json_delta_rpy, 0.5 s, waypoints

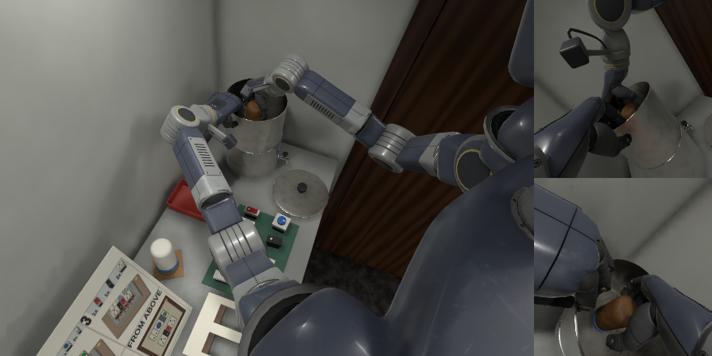R 646 -213 946, 0 0 -100, 99 -16 0, 74, tips 15 2 124, 21 91 125, 4 91 125, -12 91 121, -28 92 108. L 626 -128 970, 15 -44 -89, -28 84 -46, 0, tips 16 -39 124, 22 -54 125, 5 -55 124, -12 -65 120, -26 -77 109. Base. Camera 100 284 1638, 40 -43 -81, -64 -76 9

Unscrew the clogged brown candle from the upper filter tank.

{"right": {"position": {"x": 2.8, "y": 0.2, "z": -2.0}, "rotation": {"roll": 0.1, "pitch": 0.0, "yaw": -21.6}, "grip": 0.76, "thumb": {"thumb_x": -0.4, "thumb_y": 0.5, "thumb_z": -0.2}, "index": {"index_x": 0.0, "index_y": 0.3, "index_z": 0.0}, "middle": {"middle_x": 0.0, "middle_y": 0.2, "middle_z": 0.3}, "ring": {"ring_x": 0.2, "ring_y": 0.5, "ring_z": -0.2}, "little": {"little_x": -0.3, "little_y": 1.4, "little_z": -0.1}}, "left": {"position": {"x": 0.1, "y": 0.0, "z": 0.2}, "rotation": {"roll": -0.8, "pitch": 0.0, "yaw": 0.2}, "thumb": {"thumb_x": 3.6, "thumb_y": -22.9, "thumb_z": -10.1}, "index": {"index_x": -1.3, "index_y": 8.2, "index_z": -3.4}, "middle": {"middle_x": -0.5, "middle_y": 12.5, "middle_z": -7.3}, "ring": {"ring_x": -0.7, "ring_y": 4.1, "ring_z": -0.8}, "little": {"little_x": -1.2, "little_y": 2.9, "little_z": 0.2}}, "base": {"forward": 0.1, "left": -0.1, "turn_left": 0.0}}
